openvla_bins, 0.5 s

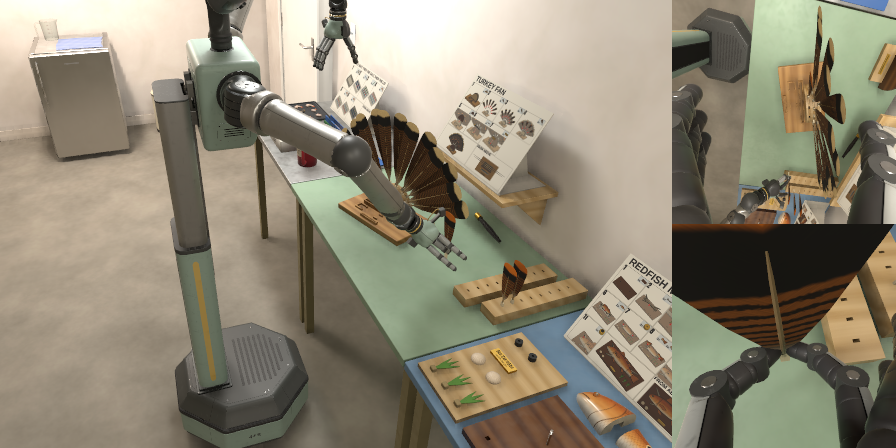R 350 76 1713, 72 47 52, 29 48 -83, 2, tips 0 -11 144, 23 90 139, 0 9 146, -23 90 139. L 4 -577 1913, -2 84 54, 88 -24 40, 126, tips 0 76 145, 23 -74 147, 0 -74 147, -23 -74 147. Base. Camera 1120, 1 -84 -54

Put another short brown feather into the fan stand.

87 88 164 125 120 120 0 128 129 128 128 129 127 128 128 128 128 128 128 128 128 128 128 128 128 255 128 128 128 128 128 128 128 128 128 128 128 128 128 128 128
